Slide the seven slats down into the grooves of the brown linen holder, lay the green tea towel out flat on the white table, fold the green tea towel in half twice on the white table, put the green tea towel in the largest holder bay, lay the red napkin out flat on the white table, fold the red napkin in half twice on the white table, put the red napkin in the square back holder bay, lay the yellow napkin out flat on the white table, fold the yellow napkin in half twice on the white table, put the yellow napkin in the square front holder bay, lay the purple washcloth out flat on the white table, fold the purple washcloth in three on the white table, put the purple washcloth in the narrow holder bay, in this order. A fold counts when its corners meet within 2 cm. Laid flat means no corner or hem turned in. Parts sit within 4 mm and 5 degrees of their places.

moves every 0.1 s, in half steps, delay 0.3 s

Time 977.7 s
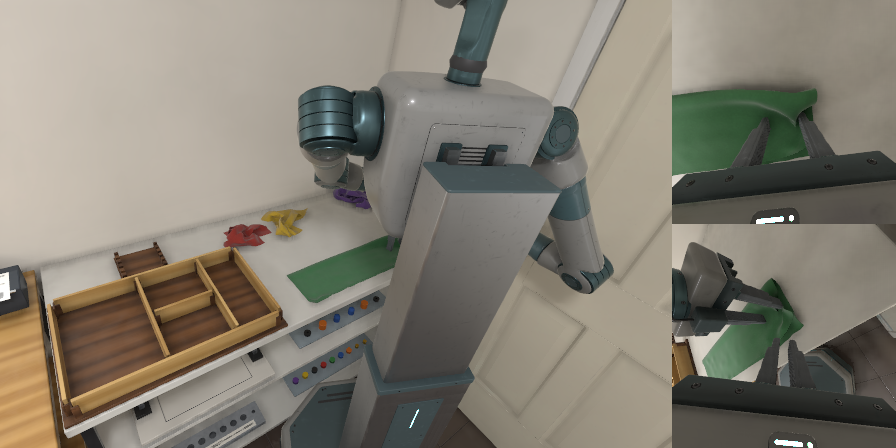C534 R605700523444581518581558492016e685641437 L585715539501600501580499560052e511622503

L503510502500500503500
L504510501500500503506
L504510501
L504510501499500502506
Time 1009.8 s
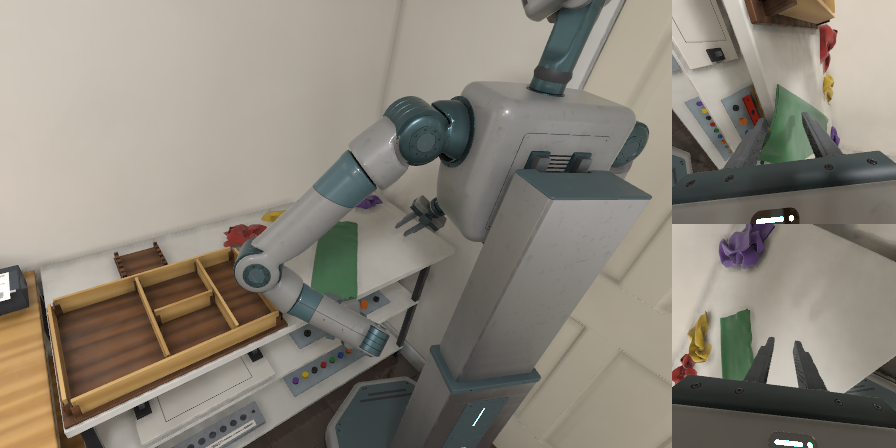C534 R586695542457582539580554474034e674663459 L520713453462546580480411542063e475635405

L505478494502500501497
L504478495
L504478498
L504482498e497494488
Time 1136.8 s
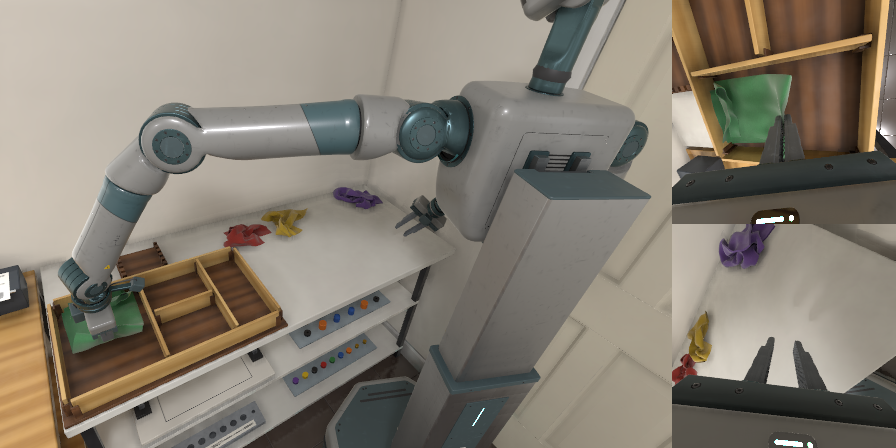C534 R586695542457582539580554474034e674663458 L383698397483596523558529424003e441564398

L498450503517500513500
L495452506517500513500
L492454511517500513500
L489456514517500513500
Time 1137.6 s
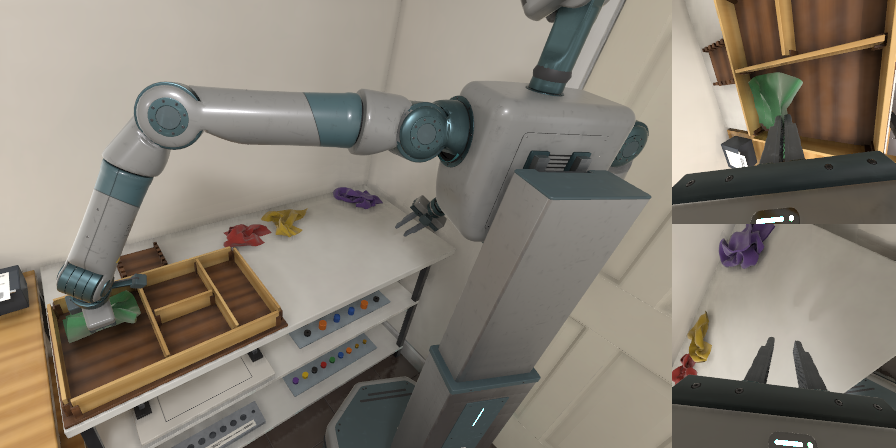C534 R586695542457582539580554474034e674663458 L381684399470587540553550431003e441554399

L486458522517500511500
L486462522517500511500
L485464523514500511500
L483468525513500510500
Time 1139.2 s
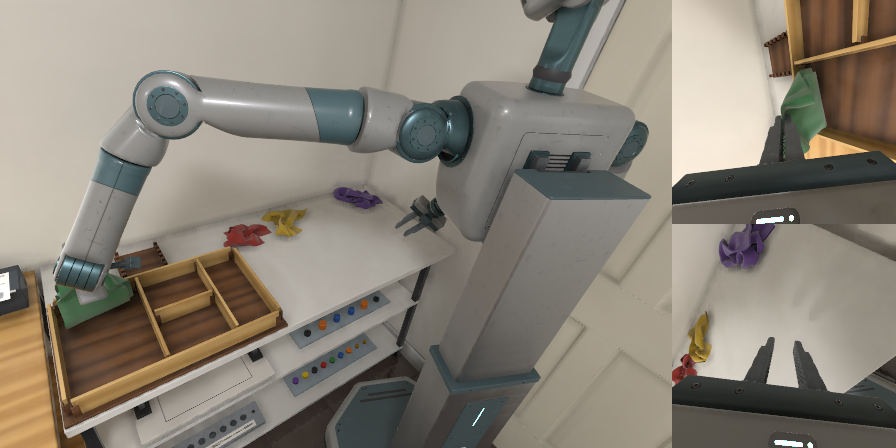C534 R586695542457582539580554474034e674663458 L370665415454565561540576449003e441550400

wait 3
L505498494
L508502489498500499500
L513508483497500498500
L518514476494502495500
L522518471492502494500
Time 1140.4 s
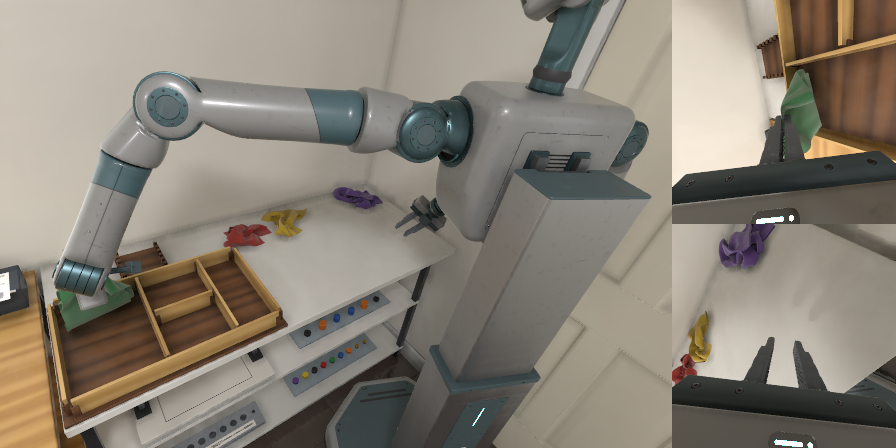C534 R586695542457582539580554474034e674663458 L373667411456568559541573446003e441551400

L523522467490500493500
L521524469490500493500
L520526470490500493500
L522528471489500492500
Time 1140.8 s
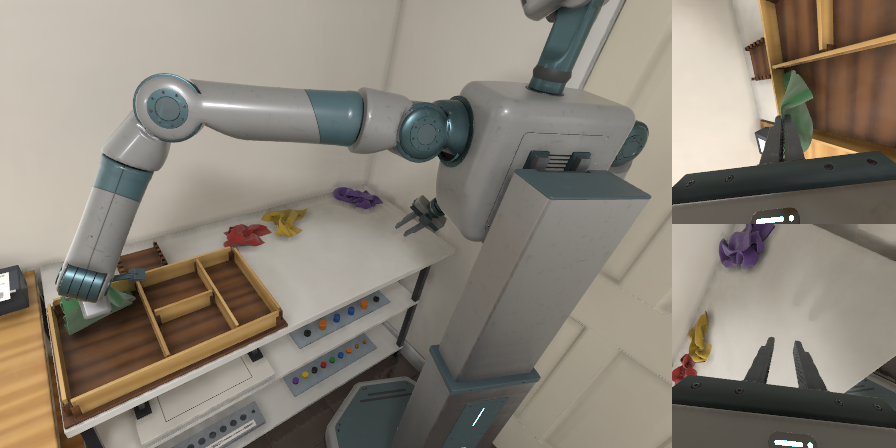C534 R586695542457582539580554474034e674663458 L376672406459573555544569442003e441552400

L522528471489500492500
L521528473486500492500
L521530473486500492500
L521530473487500490500
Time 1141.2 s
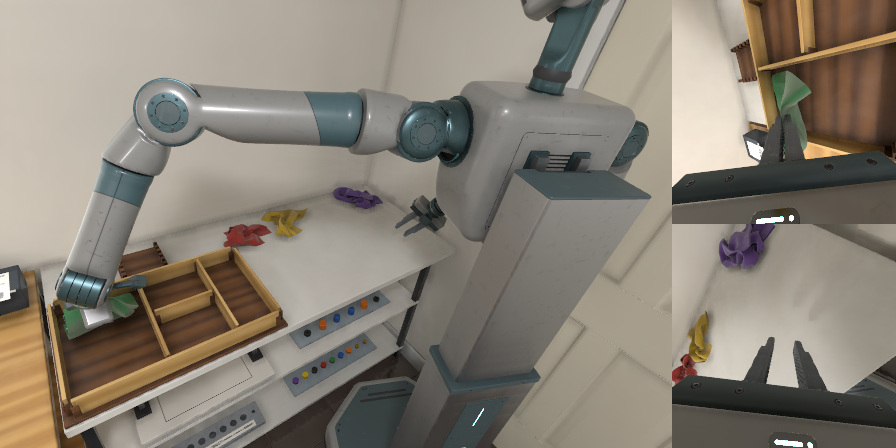C534 R586695542457582539580554474034e674663458 L379676402462577551547564439003e441553399

L522530471489500492500
L521530473489500492500
L519530475488500493500
L518530476486500492500
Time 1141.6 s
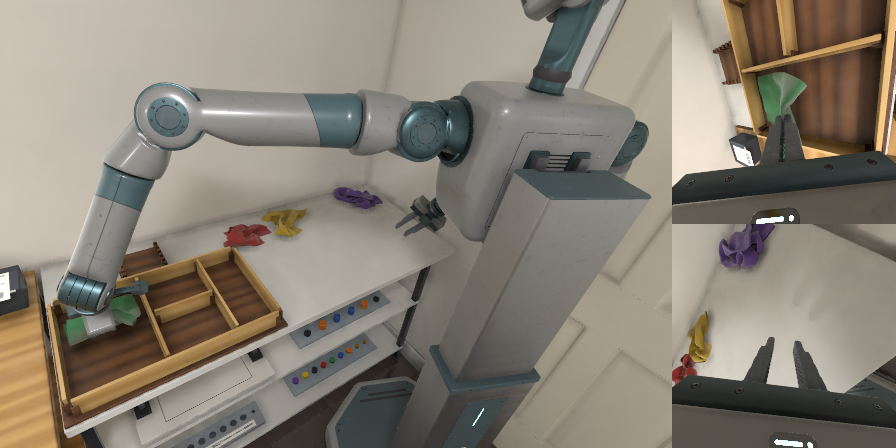C534 R586695542457582539580554474034e674663458 L382681397466582545550557434003e441555399

L518532476487500490500
L518532476487500490500
L517532478489500492500
L514530478488500493500
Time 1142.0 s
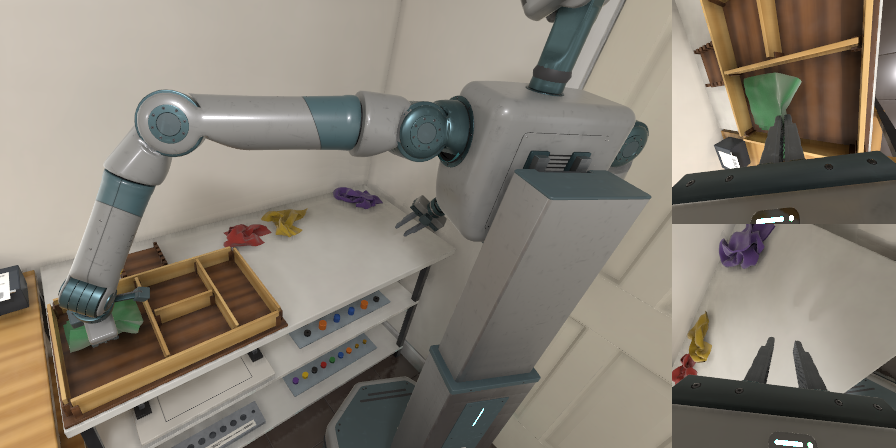C534 R586695542457582539580554474034e674663458 L385687393470587540552550431003e441557398

L516530479489500492500
L516530479489500492500
L516528479489500492500
L515526481491500496500
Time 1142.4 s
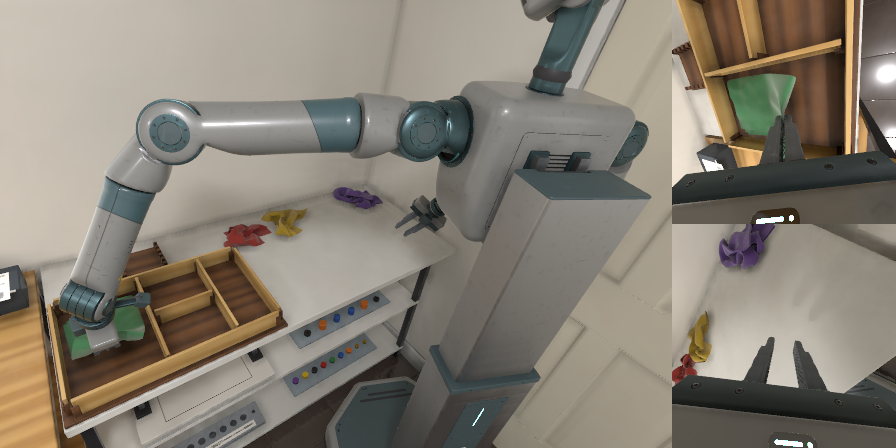C534 R586695542457582539580554474034e674663458 L388694389476591533555541427003e441560398

L515524481492500497500
L516524482
L515522484497500498500
L513522483
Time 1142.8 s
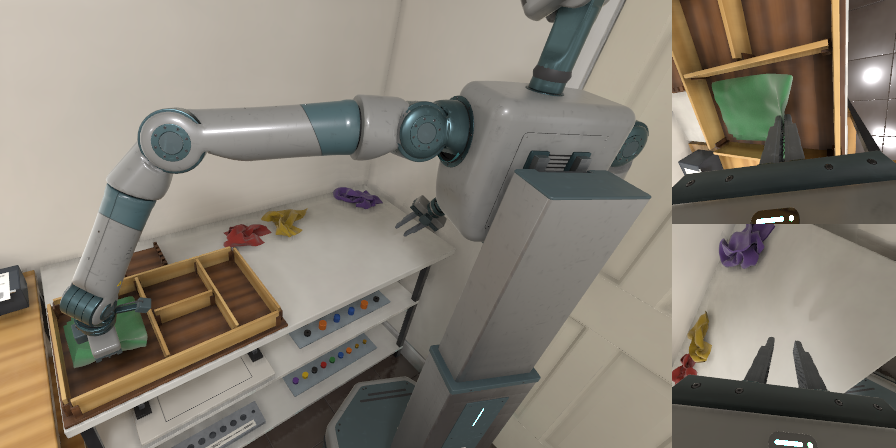C534 R586695542457582539580554474034e674663458 L390699386479594527557534425003e442564397

L513522483497500498500
L515522484
L514518485
L511514488
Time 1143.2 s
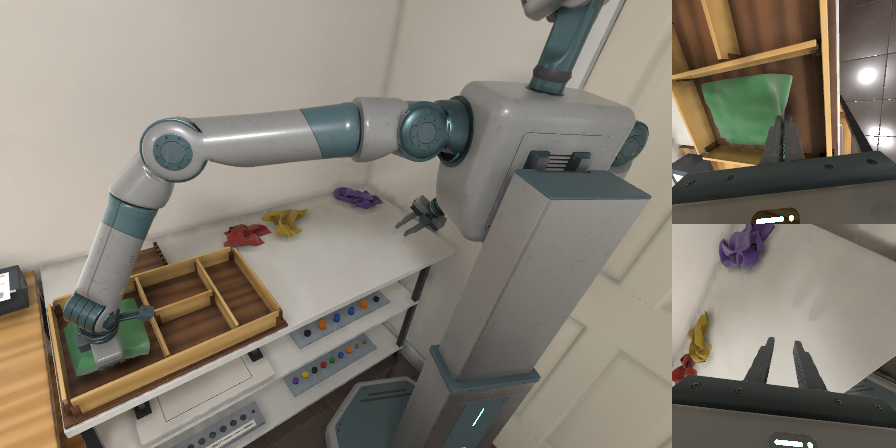C534 R586695542457582539580554474034e674663458 L392703384481595526557532424003e442567396

L509510492498500499500
L506506495
hold
hold
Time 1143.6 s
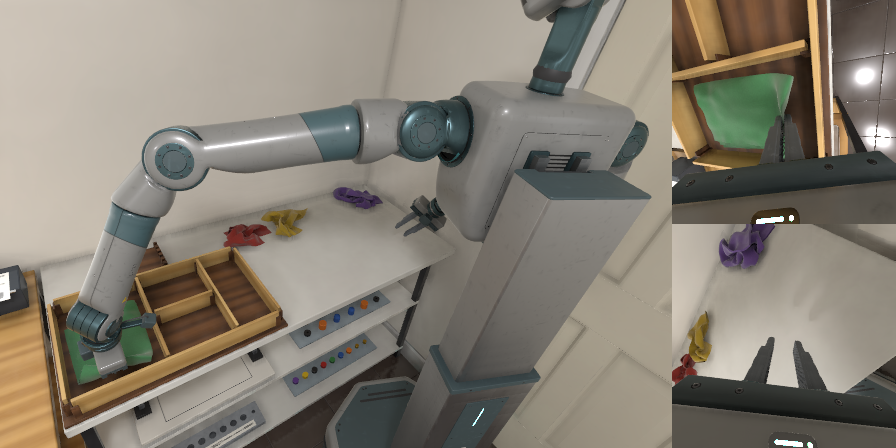C534 R586695542457582539580554474034e674663458 L394706382481595525557531424003e443571395

hold
L502500497502500501500
L504502495505500504500
L506506495510500507500
L508508493513498510500
L508510493514498511500
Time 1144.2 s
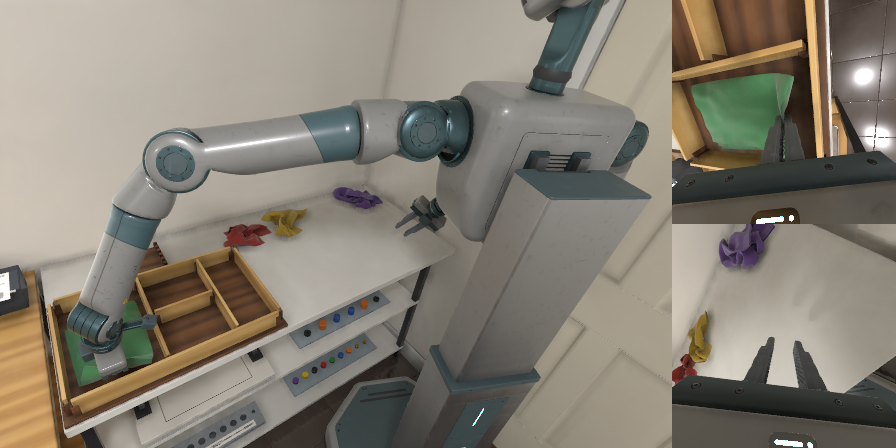C534 R586695542457582539580554474034e674663458 L394707381482595525557531424003e443572395

L506510495513498510515
L502508497510500507504
L500502500506500505490
L499496502503500502504
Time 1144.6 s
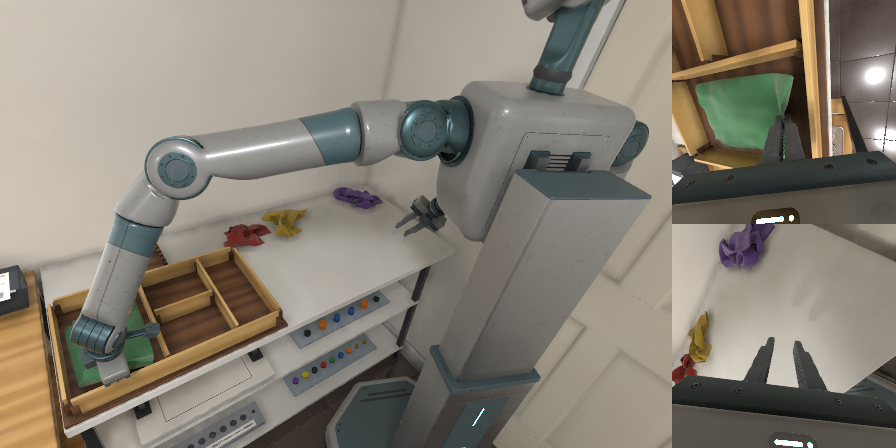C534 R586695542457582539580554474034e674663458 L395708380477592531556538427004e444575393

L499494504502500501506
L499494504
L498494503500500500503
L499492502
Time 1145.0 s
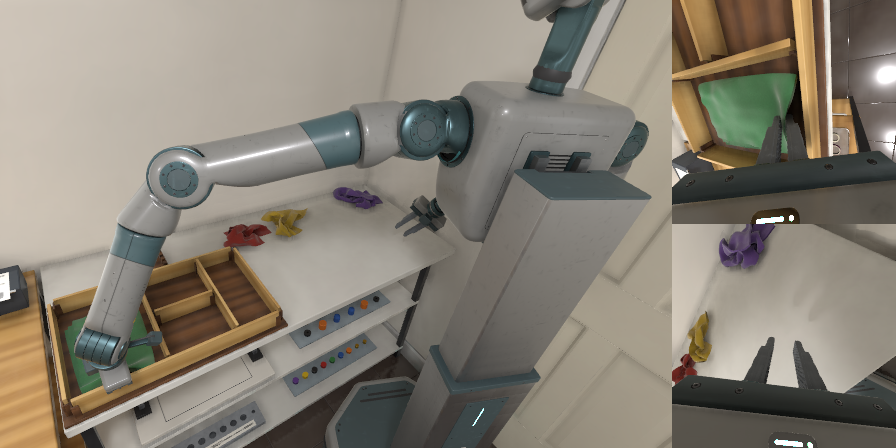C534 R586695542457582539580554474034e674663458 L395710380474590535555543428009e445578391

L500490500
L505484496
L508480493
L510476490
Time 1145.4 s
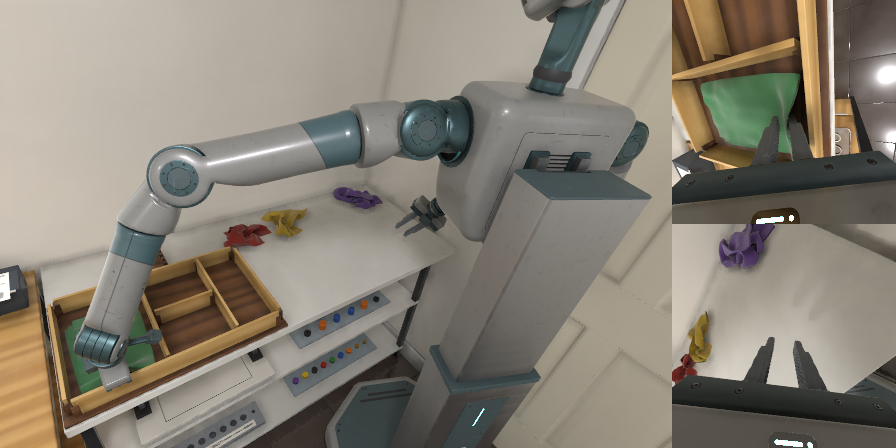C534 R586695542457582539580554474034e674663458 L394709381474590535555543428017e445577392

L511474488
L510470487
L511466486
L512462484
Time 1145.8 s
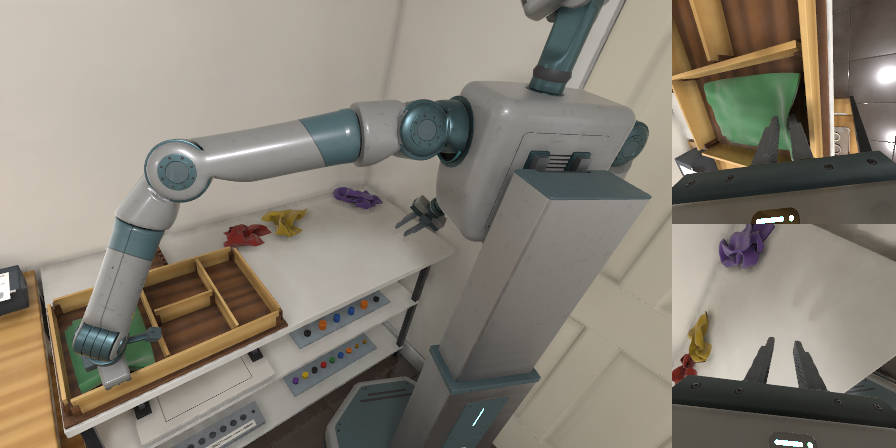C534 R586695542457582539580554474034e674663458 L395707381474590535555543429017e444575392

L512458484
L508456493
L499456504
L486456522
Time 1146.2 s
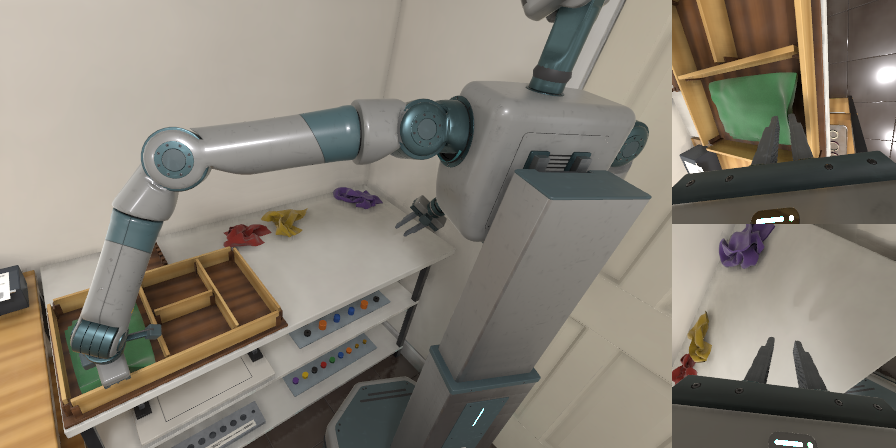C534 R586695542457582539580554474034e674663458 L396701378474590535555543428017e443570393

L474456538
L466456552
L462456556
L460456555
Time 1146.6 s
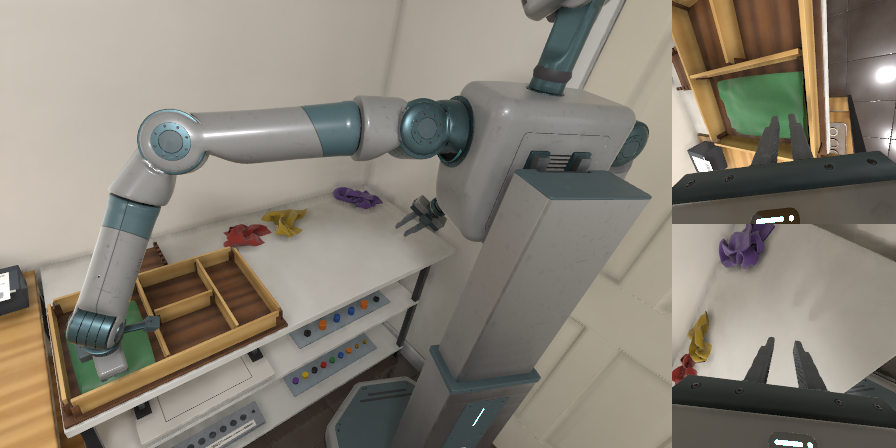C534 R586695542457582539580554474034e674663458 L396694379474590535555543429017e442564395

L460456552
L468464541
L477474530
L488486516
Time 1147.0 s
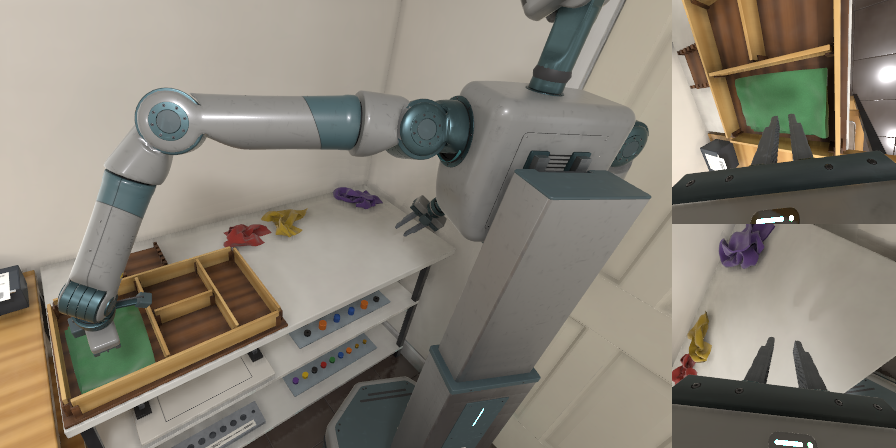C534 R586695542457582539580554474034e674663458 L389687388474590535555543428017e441556399

hold
hold
L503496500
hold
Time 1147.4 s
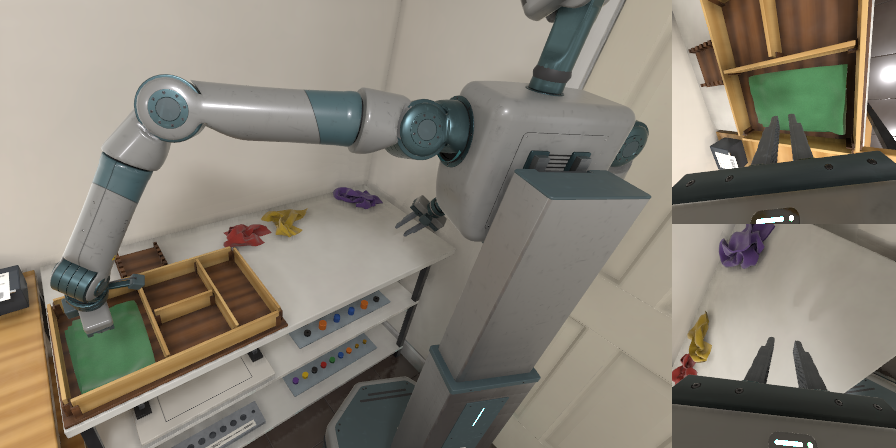C534 R586695542457582539580554474034e674663458 L385683393474590534555543428017e441552401

L503496500
L499498502502498501500
L494502505502492501500
L484510511500484500497
L473518519500474500507
L462524526500466500504
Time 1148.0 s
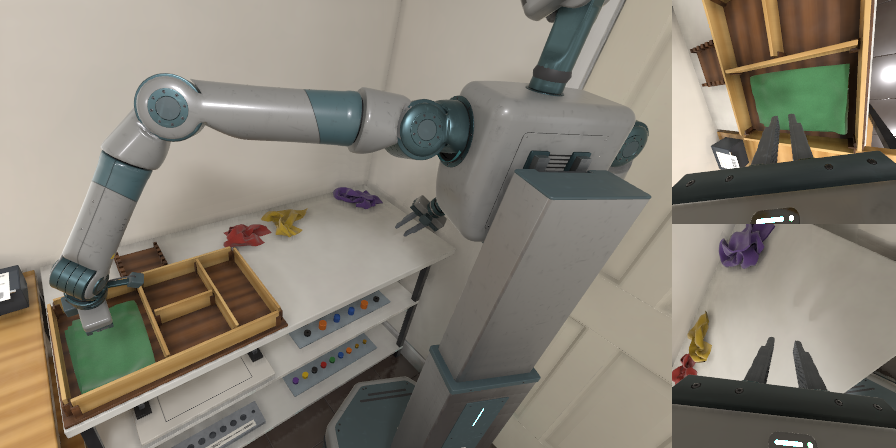C534 R586695542457582539580554474034e674663458 L384683394474590535555543429017e441552401

L457528530500462500500
L454530530498460499505
L456530532498458499500
L456530532500458500500
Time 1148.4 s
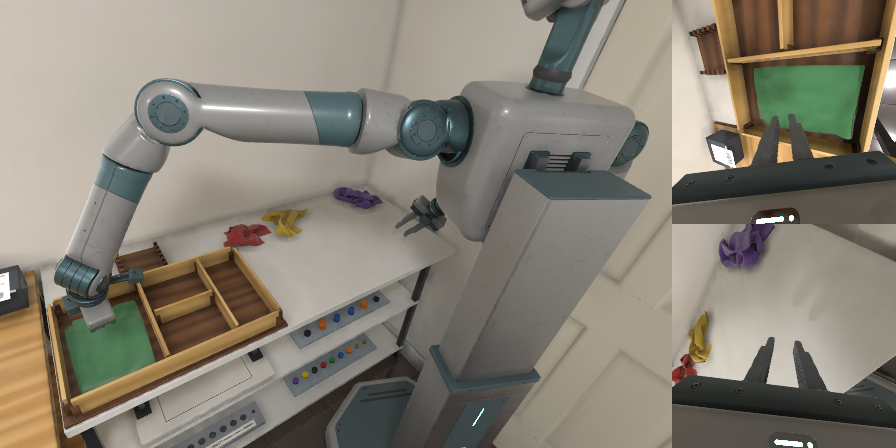C534 R586695542457582539580554474034e674663458 L381685396471590532562543435017e440554401

L455530533500458500500
L460528530500462500492
L465520523499468502500
L472516517499474502500
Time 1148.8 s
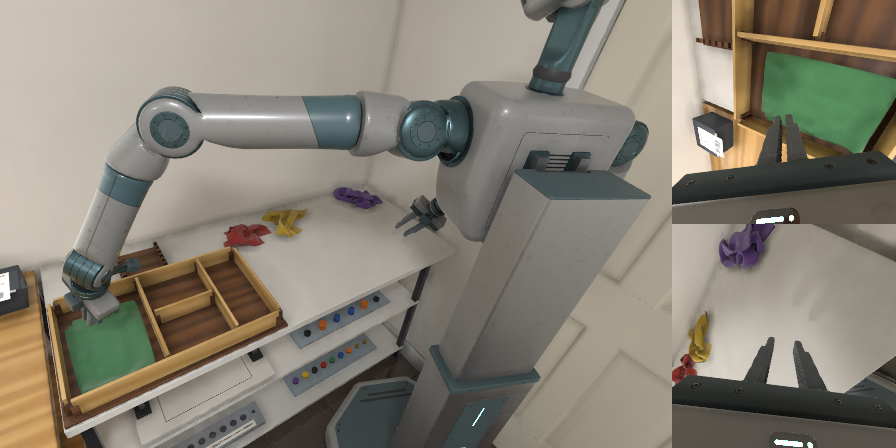C534 R586695542457582539580554474034e674663458 L372691402465591523578542453008e441558400

L475512516499476502500
L482512511499480502500
L486510509500486503500
L490508507502490501500e499524514
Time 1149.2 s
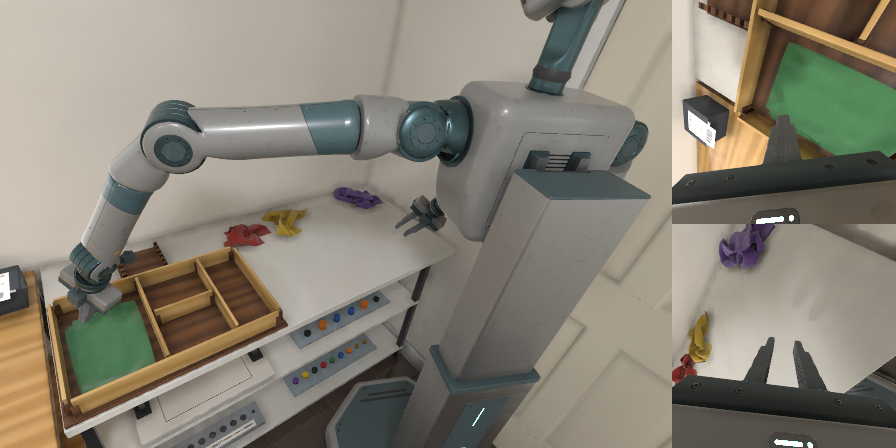C534 R586695542457582539580554474034e674663458 L366696406462591516585542467000e441564400

L494510505
L492508507500494500500
L488508509500492500500
L487512510
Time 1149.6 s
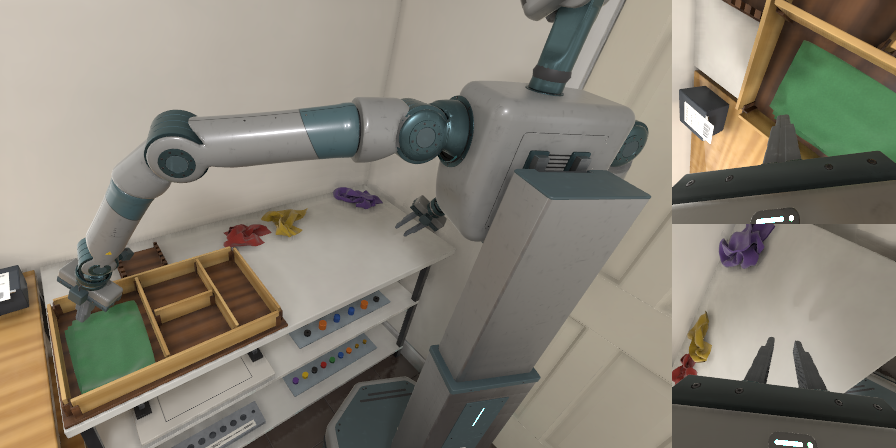C534 R586695542457582539580554474034e674663458 L362698408459591511588542477000e441569400

L485518513
L486522512
L487524510e505548534
L487524510
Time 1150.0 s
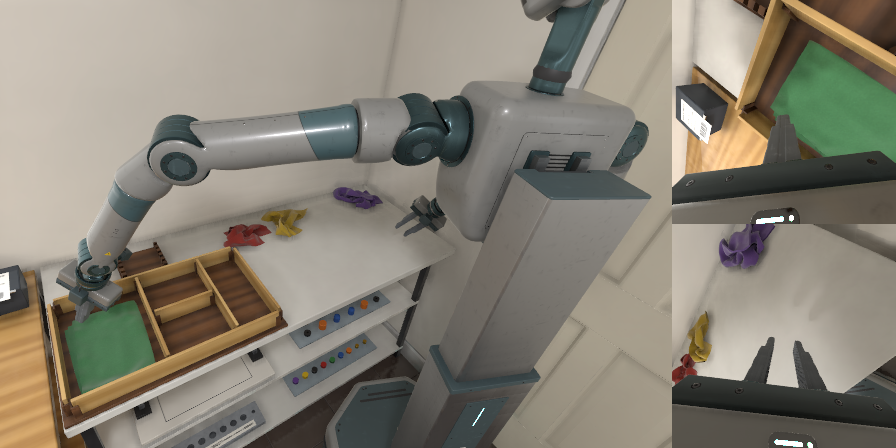C534 R586695542457582539580554474034e674663458 L360700410459591510589542480000e441572403

L489522512
L490520510
L494518505
L498516503
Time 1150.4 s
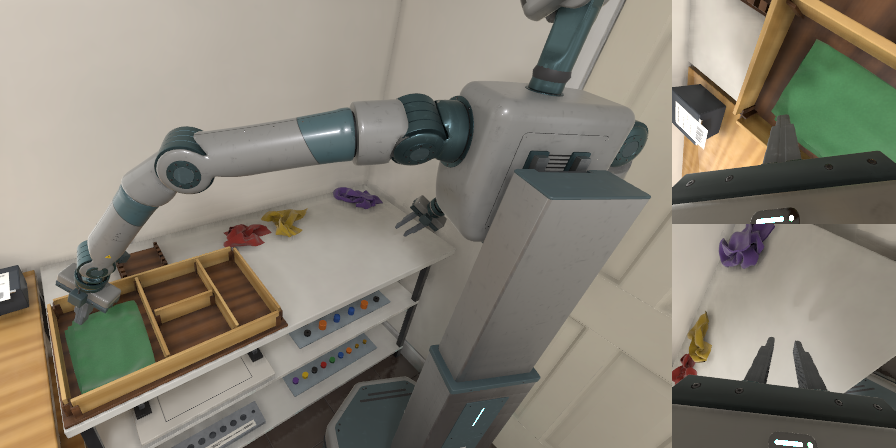C534 R586695542457582539580554474034e674663458 L358705412460591510589542481000e442579408

L500512500
L502508501
hold
L503500500
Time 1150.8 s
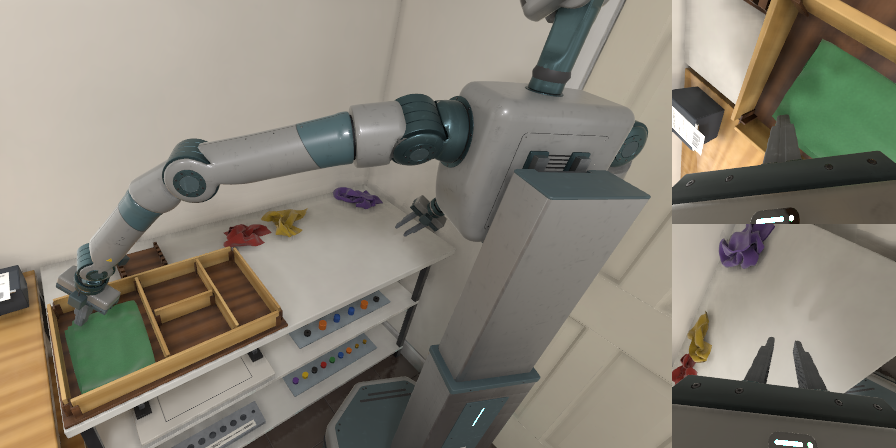C534 R586695542457582539580554474034e674663458 L356709413459591510589542480000e443586411

hold
L503498500
hold
hold
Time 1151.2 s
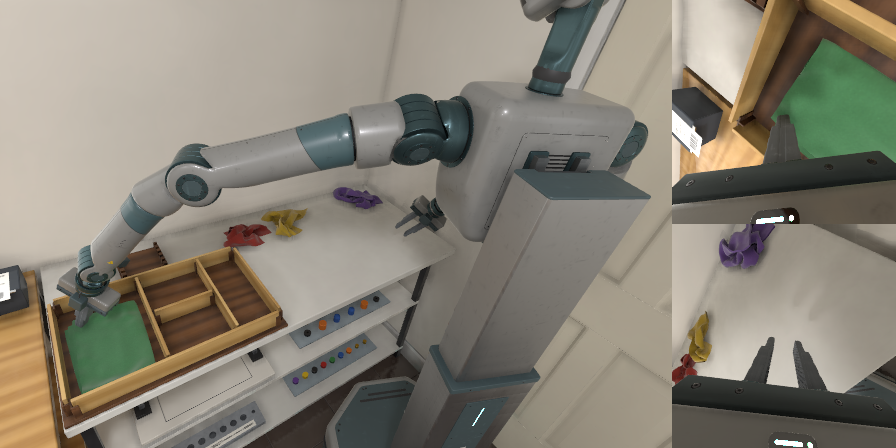C534 R586695542457582539580554474034e674663458 L355710413459591510589542481000e444588412

L504500498
hold
L502502497
L502504497
L504506495
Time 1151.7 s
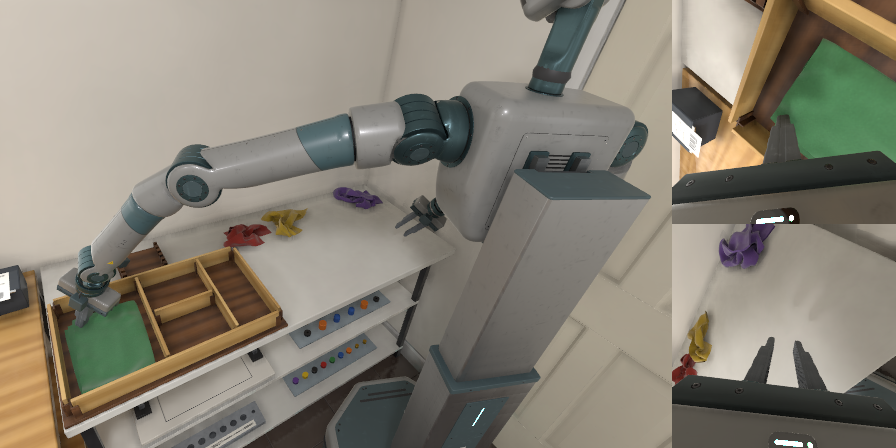C534 R586695542457582539580554474034e674663458 L355710413459591510589542481000e444588412

L505506496
hold
L504506495
L505506494
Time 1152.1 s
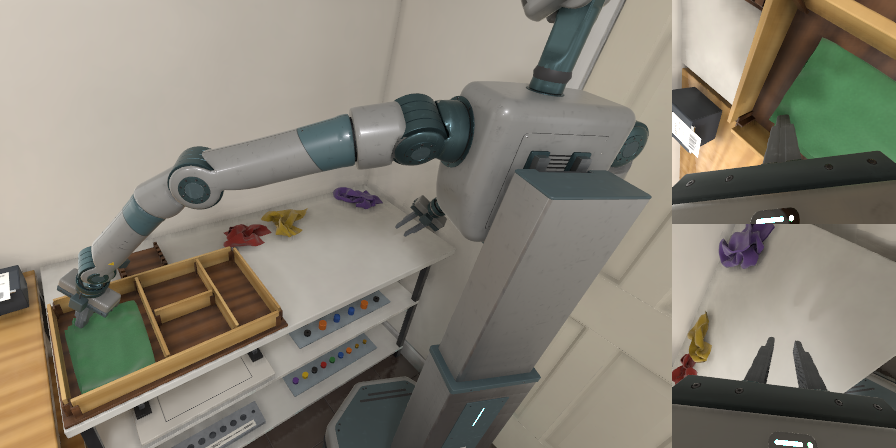C534 R587695542457582539580554474034e674663458 L355711413459591510589542481000e444589412

L504506491
L504506491
L503506490
L504506491
L504506491
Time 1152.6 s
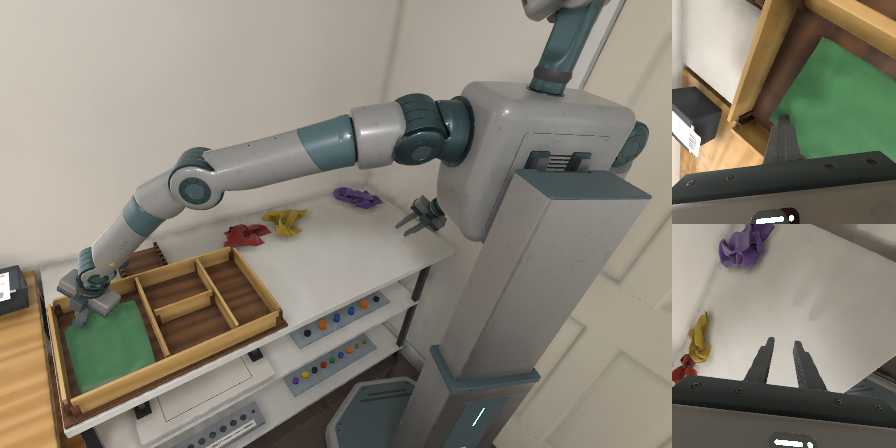C534 R586695542457582539580554474034e674663458 L355711413459591510588542481000e444590412

L503506490
L504506488
L504506488
L503506490
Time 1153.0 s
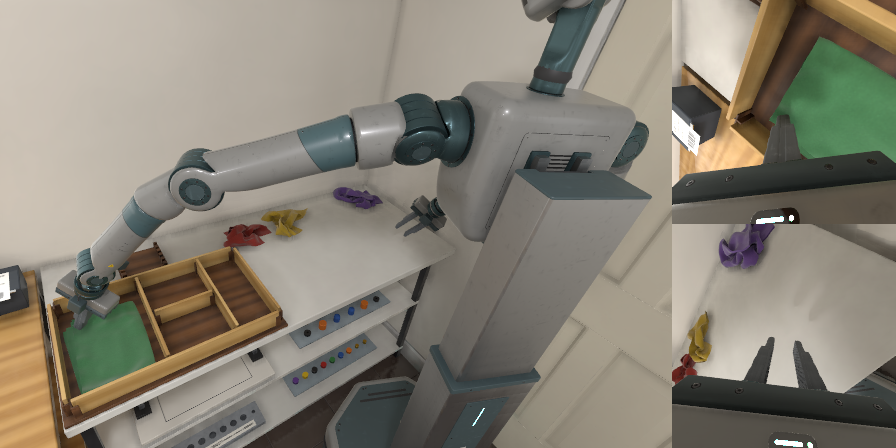C534 R586695542457582539580554474034e674663458 L355711412459591510588542481000e444590411

L504506491
L504506491
hold
hold
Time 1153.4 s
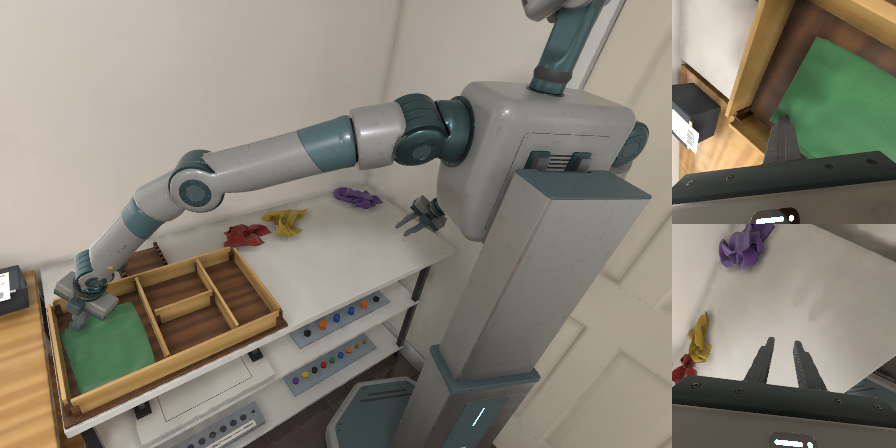C534 R586695542457582539580554474034e674663458 L355711411459591510588542481000e445591411

hold
L507506498
L507506500
L508506503
L511506506
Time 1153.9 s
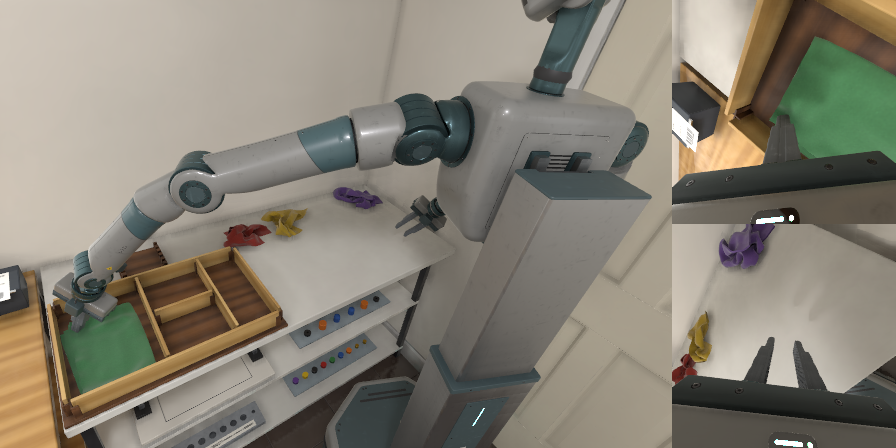C534 R586695542457582539580554474034e674663458 L355711410459591510588543481000e445591410

L511506508
L512506511
L512506511
L512506511
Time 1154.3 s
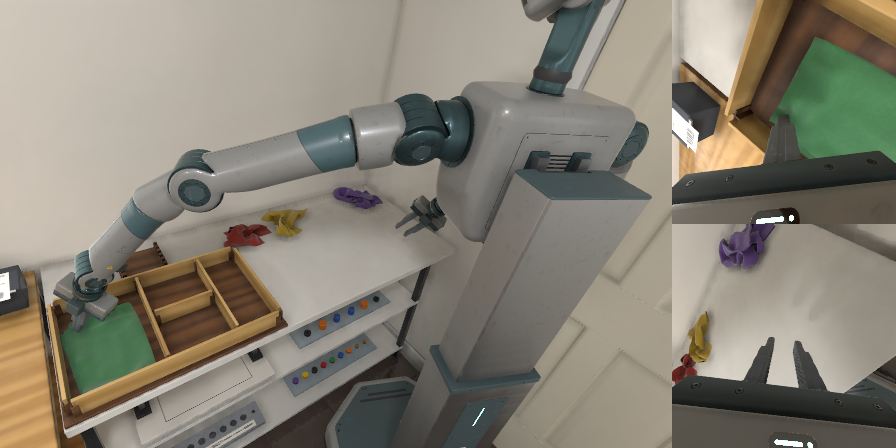C534 R586695542457582539580554474034e674663458 L355711410458590510588543481000e444590411

L512506511
L510504513
L512504511
L512504511
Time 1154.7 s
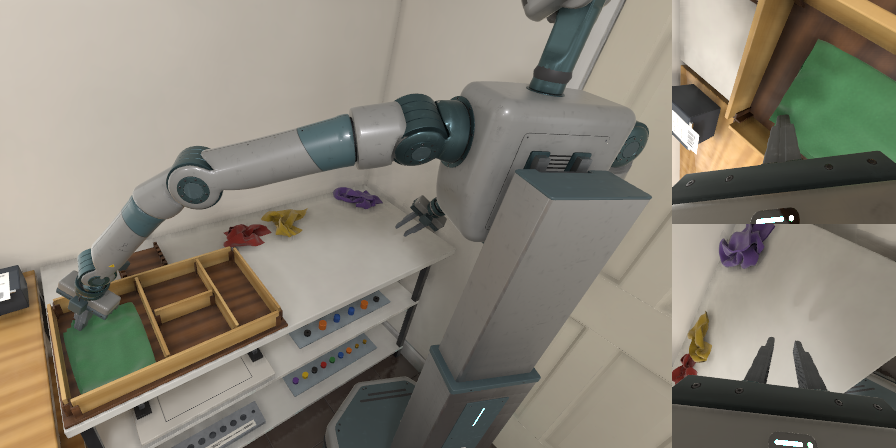C534 R586695542457582539580554474034e674663458 L356711412458590509588543480000e444589411

L512504511
L510502510
L510496507
L506488505
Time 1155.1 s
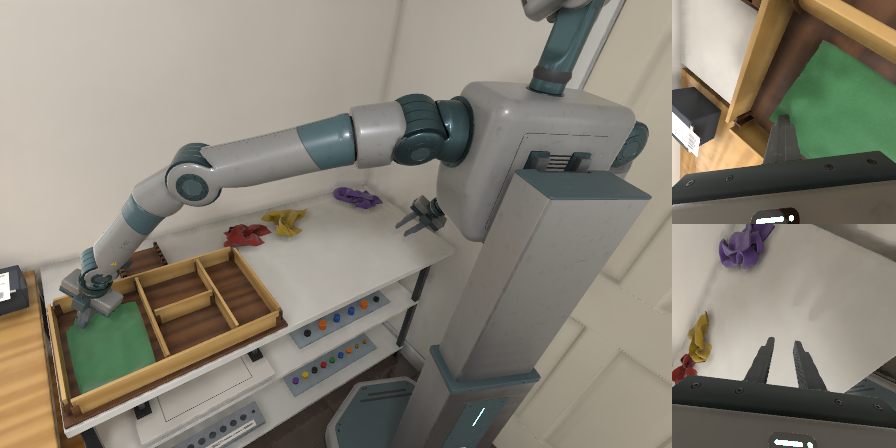C534 R586695542457582539580554474034e674663458 L357711413459591509588543480000e443587411

L505480504
L504476501500504500500
L504476501500514500500e495484496
L505480504502524501500e500494493
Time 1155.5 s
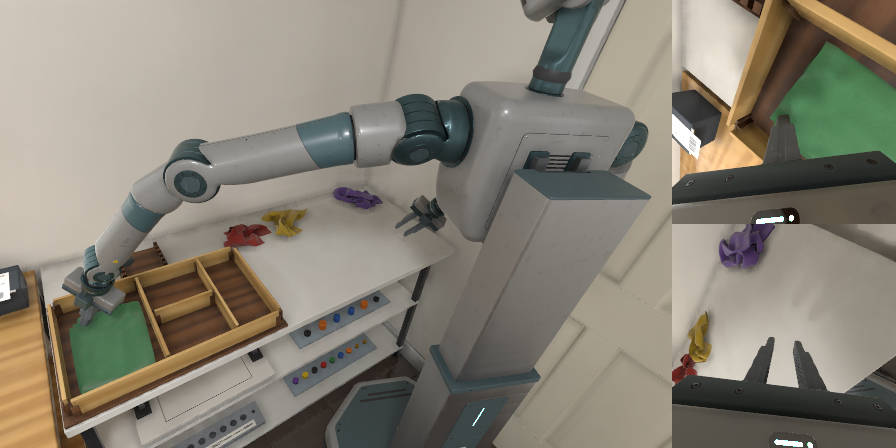C534 R586695542457582539580554474034e674663458 L358710415459591510589542480000e443585412

L504486508502532501500
L504490511502538504500
L506492512502542504500
L507490510502542504500
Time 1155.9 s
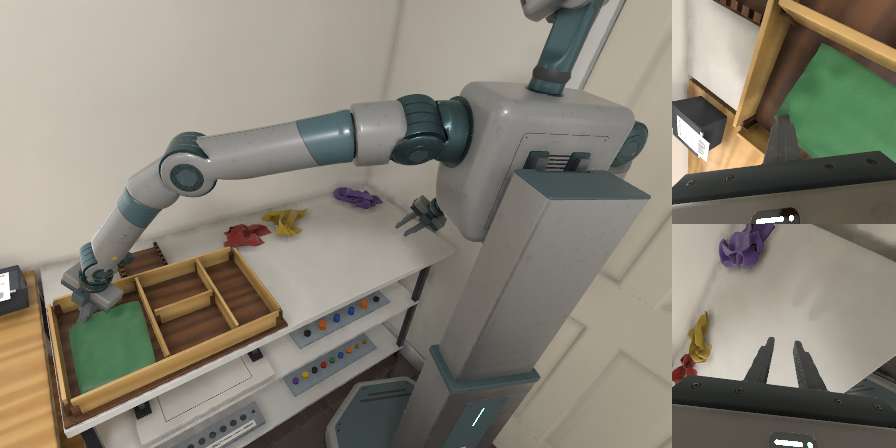C534 R586695542457582539580554474034e674663458 L358707416460591513587542473000e442582410

L507490510502538504500
L507490508502532504500
L505494506502520501500
L503494502
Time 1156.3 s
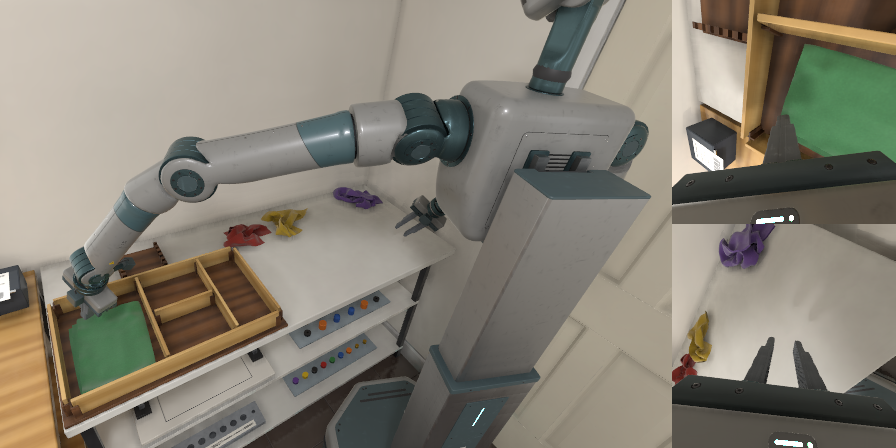C534 R586695542457582539580554474034e674662458 L358706418462590523577544454000e443583408

hold
hold
hold
R501496498e495508504 Le498500499
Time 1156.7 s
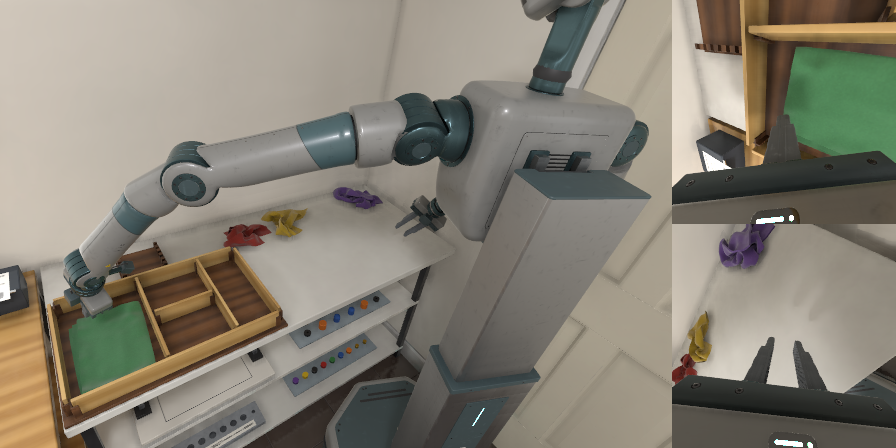C534 R586695542457582539580554474034e674662458 L359705419465589528571545446000e443585407

Re495516506 Le495498496
Re493528510 L504494498e493494492
Re492536511 Le492494491
Re489542514 Le491494488
R503498500e489544517 L504496498e493498487
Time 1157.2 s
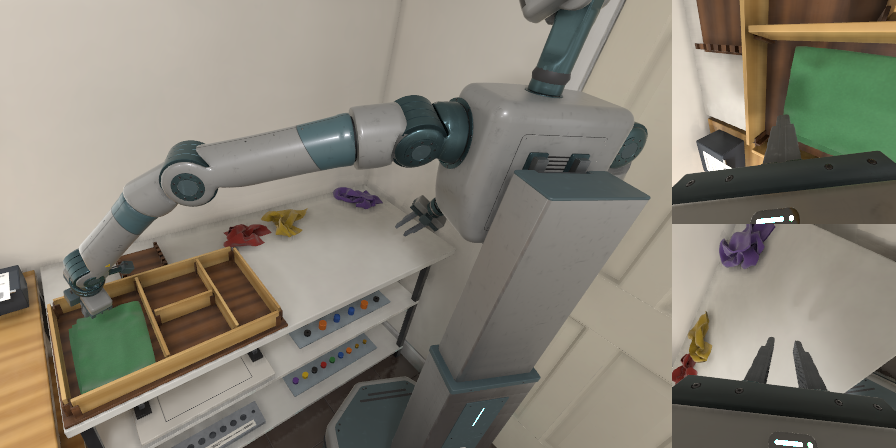C534 R586695542457582539580554474034e674663459 L359705419465589528571545446000e443584406

R503498500e489542517 L503498500e494500488
Re489536514 Le496504489
hold
hold
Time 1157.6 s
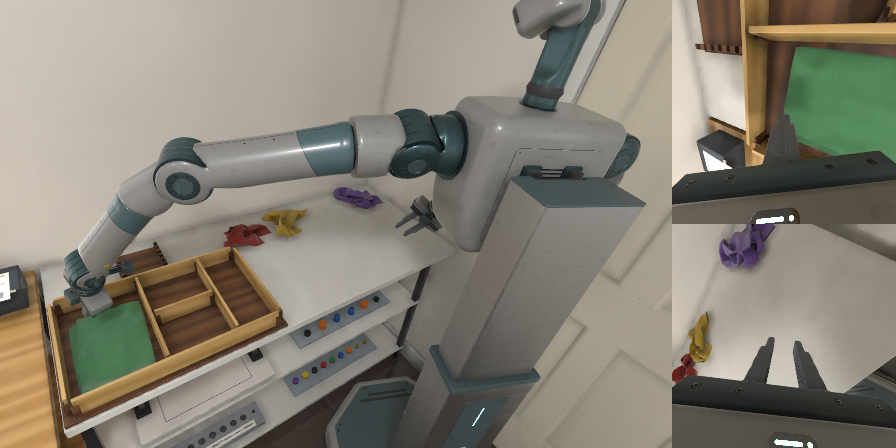C534 R586695542457582539580554474034e673670461 L359705419465589528571545446000e441582404

hold
hold
L498500499499504502500
L493502500498508503500
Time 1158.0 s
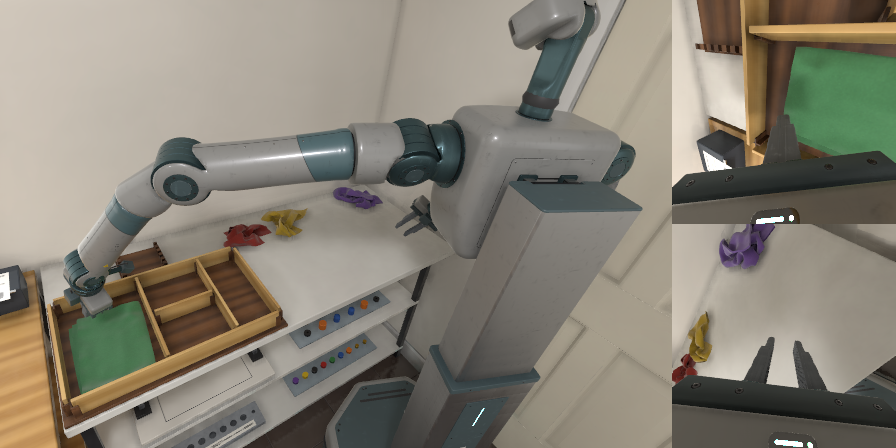C534 R586695542457582539580554474034e672674462 L359705419465589528571545446000e441582403

L487504497495512504500
L484506498495514504500
L481506498495514504500
L481506498496516505500
L481506498495516506500
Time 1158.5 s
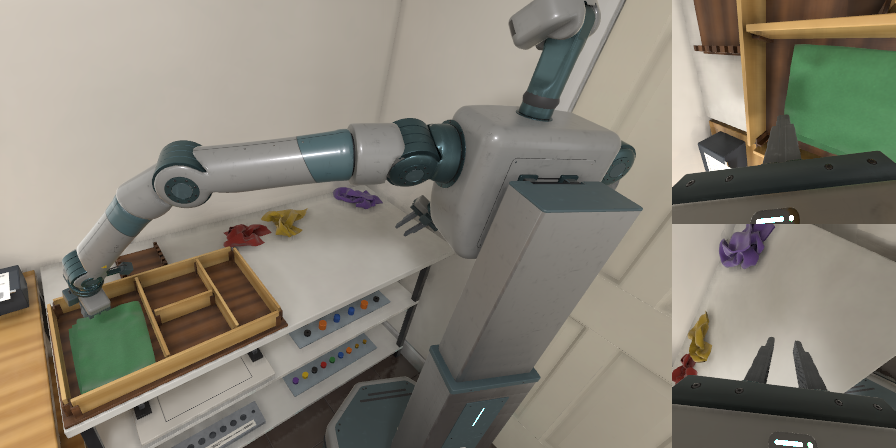C534 R586695542457582539580554474034e672674462 L357706419465589528568545443000e441584403

L484506498495514506500
L487506497496512505500
L491506498498508503500
L496506499
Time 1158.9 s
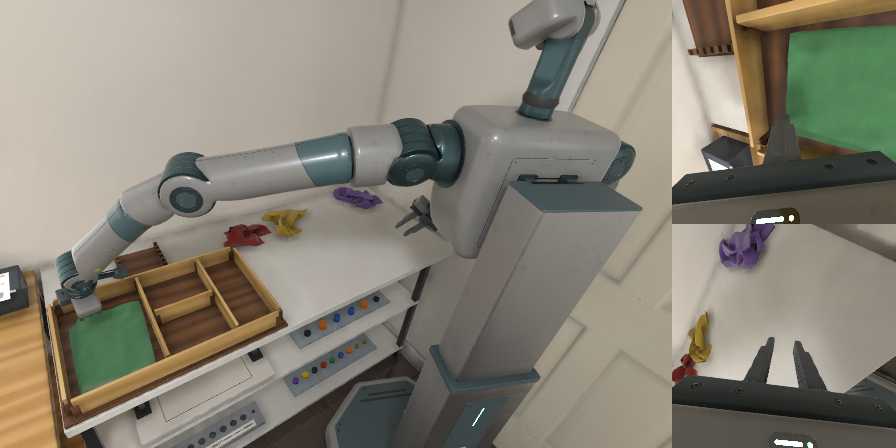C534 R586695542457582539580554474034e672674462 L354707419465589529562545435000e442591406

L500508500499502502500
L503508500
L504508498
L504508498
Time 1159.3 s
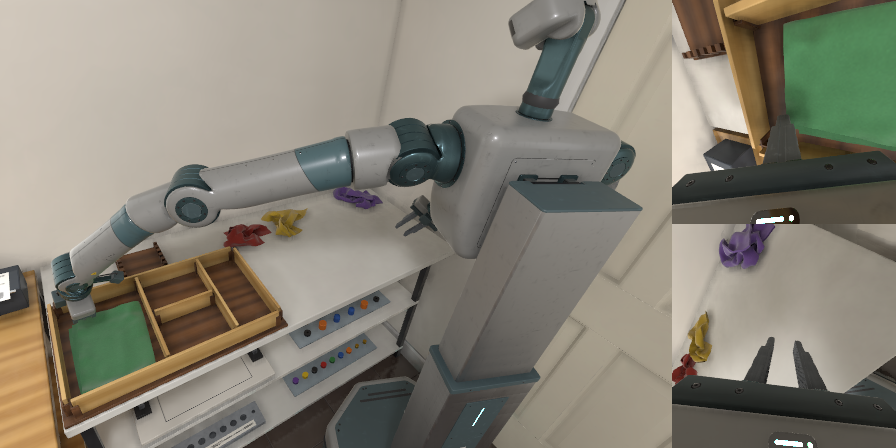C534 R586695542457582539580554474034e672674462 L352709418465589529558544431000e443597407

L503506500
L503506500
hold
L504506498
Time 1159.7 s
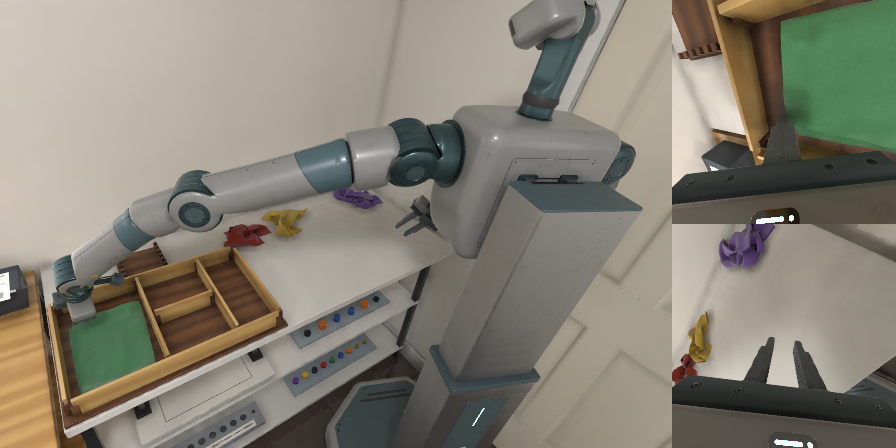C534 R586695542457582539580554474034e672674462 L351711418465589529557544431000e444601408

L502506497e503516502
L501506496e506522502
L499506494e508528503
L499506492e509530502
